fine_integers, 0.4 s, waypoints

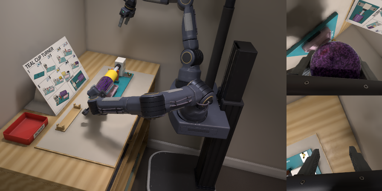R 518 -443 302, 30 -16 -94, -47 -88 0, 60. L 567 101 97, 14 -94 -30, 70 -12 71, 76. Base. Camera 313 1292 892, 1 -84 -55, -99 -7 9
51805,-44293,30157,29259,-7275,5117,6025,56728,10114,9670,17097,8141,-4012,7611,0,0,0

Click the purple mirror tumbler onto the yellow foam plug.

51793,-44296,30162,29260,-7275,5119,6025,56425,9109,9780,17066,8086,-4056,6611,-3,4,1
